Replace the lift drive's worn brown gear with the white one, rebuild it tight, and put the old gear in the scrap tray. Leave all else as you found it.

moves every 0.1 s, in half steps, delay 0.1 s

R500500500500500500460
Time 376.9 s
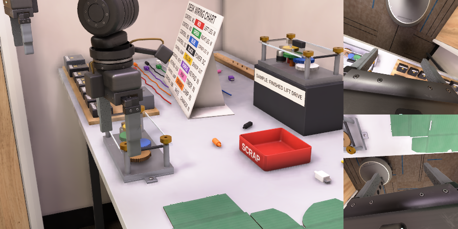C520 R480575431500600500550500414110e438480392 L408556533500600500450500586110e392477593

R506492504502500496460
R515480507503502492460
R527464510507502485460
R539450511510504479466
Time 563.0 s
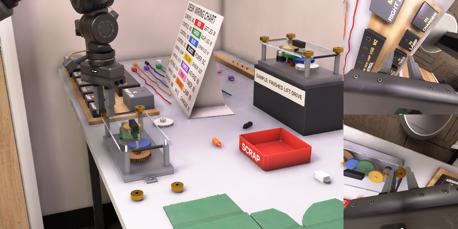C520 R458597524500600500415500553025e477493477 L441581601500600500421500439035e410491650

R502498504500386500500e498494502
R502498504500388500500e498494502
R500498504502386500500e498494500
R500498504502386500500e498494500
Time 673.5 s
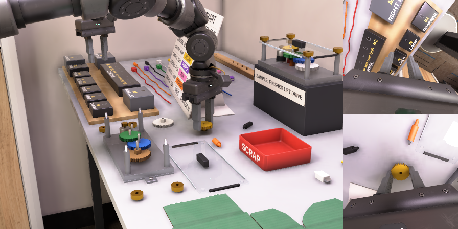C520 R519612537500600500436500423042e480518494 L441581601500600500421500439035e409491650

R500504498
R500506500
R500506500
R500506500
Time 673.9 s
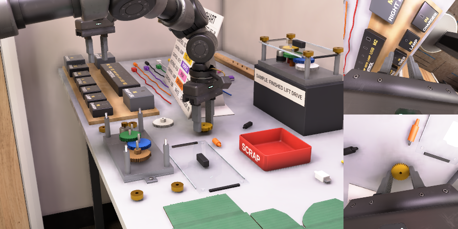C520 R520613537500600500436500423042e480518494 L441581601500600500421500439035e409491650

R500506500
R500506500
R500504500
R498504500
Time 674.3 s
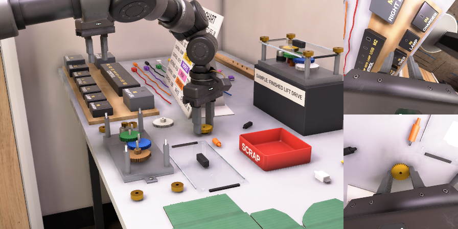C520 R520614537500600500436500423042e480519494 L441581601500600500421500439035e409491650

R498506500
R500500500
hold
hold
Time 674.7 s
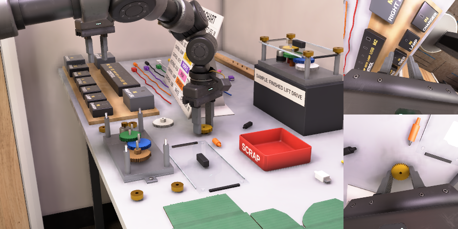C520 R520614537500600500436500423042e480519494 L441581601500600500421500439035e409491650

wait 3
R498500500500500500514
hold
R500500498
hold
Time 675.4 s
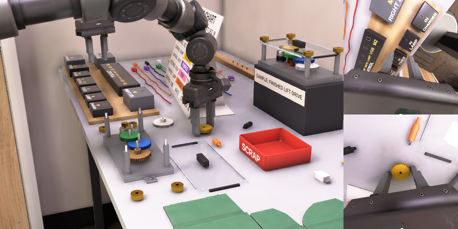C520 R519614537500600500436500423056e480519494 L441581601500600500421500439035e409491650

hold
hold
R500484502500500500511
R498466502
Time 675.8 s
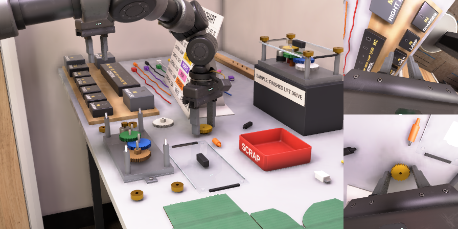C520 R519614536500600500436500423063e480519494 L441581601500600500421500439035e409491650

R494444498502502500500
R487432491500504500500
R485426485500506502500
R481428485500508502500
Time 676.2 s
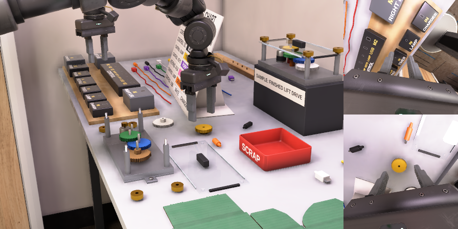C520 R518602536501600500435500424067e480512491 L441581601500600500421500439035e409491650

R474444480500510500500
R462462475500510500500
R449480466500510500500
R439492461500512502500
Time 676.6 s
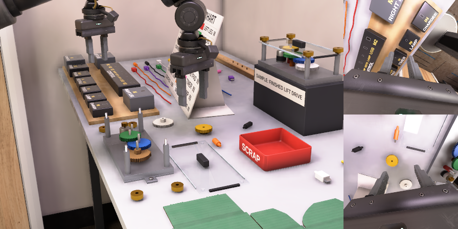C520 R512592531501600500429501429067e479502483 L441581601500600500421500439035e409491650

R434498457500512502500
R437498459500512502500
R436500457498512500500
R436502457498512500500
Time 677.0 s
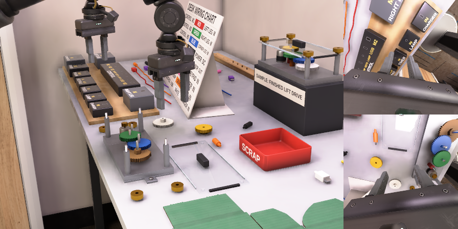C520 R499591523500600501424501435067e480500469 L441581601500600500421500439035e409491650

R434502455500512502500
R434500455500512502500
R434498455500512502500
R437500459500510500500
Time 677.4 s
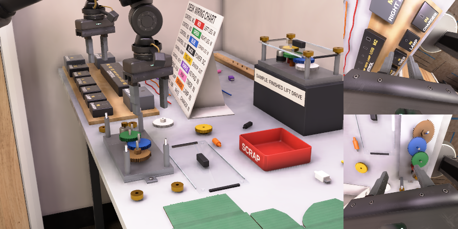C520 R483591512500600500418501443067e479499456 L441581601500600500421500439035e409491650

R445516464500508500500
R456534473e503514484
R475542484498502502500
R492536495
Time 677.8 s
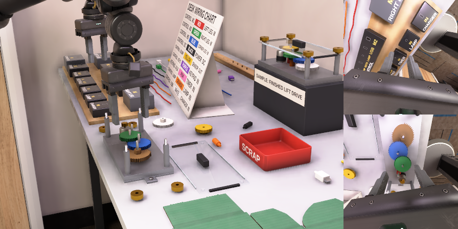C520 R475596507501600501416501446067e479500451 L441581601500600500421500439035e409491650

R500522500
hold
hold
hold
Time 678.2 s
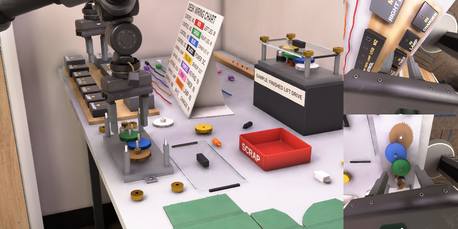C520 R474600506500600500416500446067e480503452 L441581601500600500421500439035e409491650

hold
hold
R500504500500500500496
R500508498
R500512496
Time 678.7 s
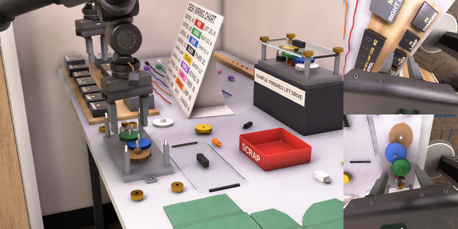C520 R474600506500600500416500446065e480504452 L441581601500600500421500439035e409491650

R500516496
R498520498
R498520498
R500514500
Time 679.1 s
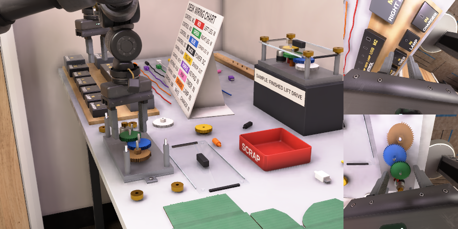C520 R474604506500600500416500446063e481507452 L441581601500600500421500439035e409491650

R500508500
R500504500
hold
hold
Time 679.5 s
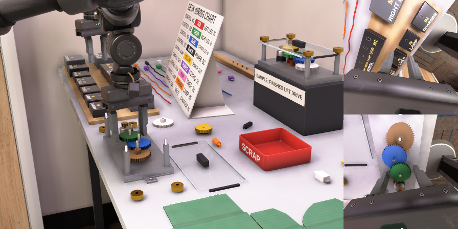C520 R474605506500600500416500446063e481508452 L441581601500600500421500439035e409491650

R500500500500500500495
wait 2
R500500500500500500505
R500500500500500500505
R500500500500500500505
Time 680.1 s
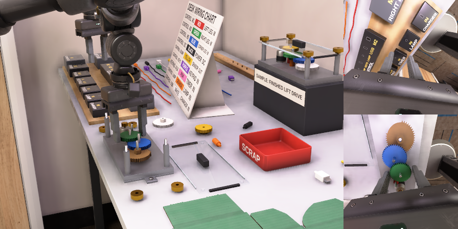C520 R474606506500600500416500447053e481508452 L441581601500600500421500439035e409491650

R498500500500500500505
R498500500500500500505
R500500500500500500505
hold
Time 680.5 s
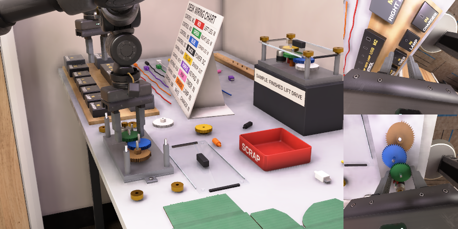C520 R474606506500600500416500446047e481508453 L441581601500600500421500439035e409491650

R500500500500500500505
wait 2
R500498500
R500496500
R500492500
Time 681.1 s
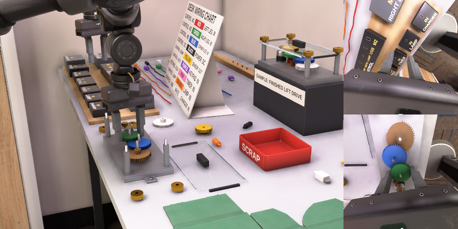C520 R474605506500600500416500446047e481508453 L441581601500600500421500439035e409491650

R500490500
R500488500
R500488500
R500486498
